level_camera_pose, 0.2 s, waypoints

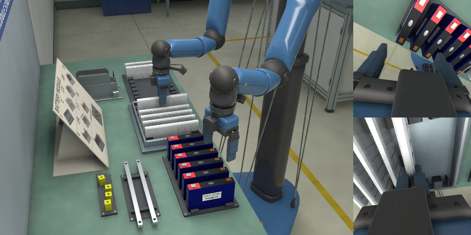R -59 812 1438, 0 100 0, -25 0 97, 14. L 125 697 949, 0 100 0, -57 0 82, 94. Base. Camera 895, 0 53 85, 100 0 0
R485703609500600500475500597014 L531674487500600500443500582094 B500500500

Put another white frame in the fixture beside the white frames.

R485705609500600500475500597007
